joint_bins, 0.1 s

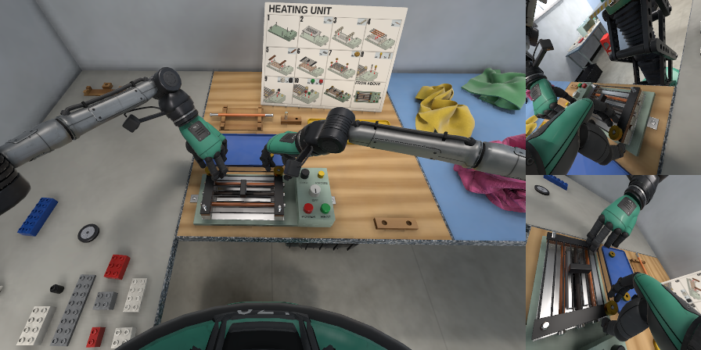R joints 67 44 -89 105 56 -43 19, 457 -41 864, -1 0 -100, 65 76 -1, 37, tips 15 21 124, 24 73 125, 6 73 125, -10 40 66, -21 39 59. L joints 64 34 -74 69 105 -87 -101, 461 137 864, 0 0 -100, 65 76 0, 38, tips 15 -20 125, 24 -73 125, 7 -73 126, -10 -40 66, -21 -39 60. Torso joints 317. Base. Head 0 52. Camera 99 0 1362, 57 0 -82, 0 -100 0

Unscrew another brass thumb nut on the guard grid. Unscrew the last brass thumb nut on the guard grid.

120 121 134 134 95 99 179 99 128 128 128 128 128 128 128 128 128 128 128 128 128 128 128 138 115 114 114 126 112 95 100 128 128 128 128 128 128 128 128 128 128 128 128 128 128 128 128 128 128 128 128 128
